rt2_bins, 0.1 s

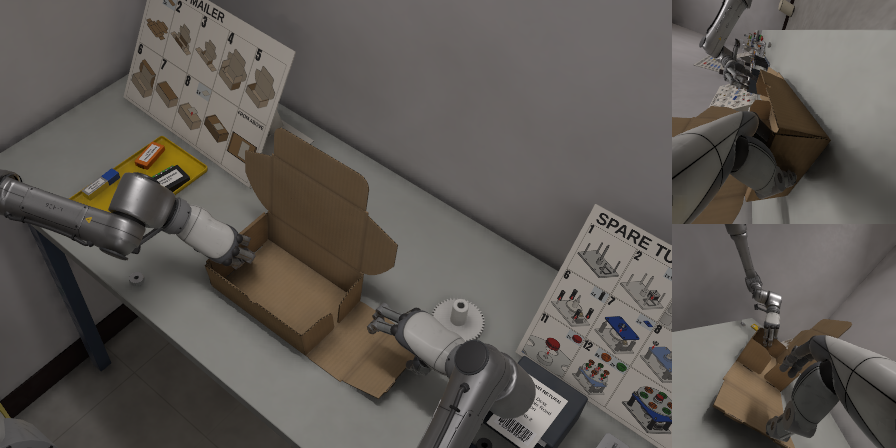R 641 -252 77, 12 51 -85, 5 86 51, 69, tips 12 8 134, 26 94 136, 6 93 136, -11 43 71. L 631 105 36, 58 2 -81, -6 100 -2, 4, tips 16 -36 134, 26 -56 135, 7 -57 135, -11 -47 60. Base. Camera 61 -630 1202, 49 42 -76, 65 -76 0

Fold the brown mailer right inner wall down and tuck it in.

0 128 128 128 128 128 128 84 128 128 128 128 128 128 128 128 128 128 128 128 128 128 128 128 128 128 255 128 128 128 128 128 128 128 128 128 128 128 128 128 128 128
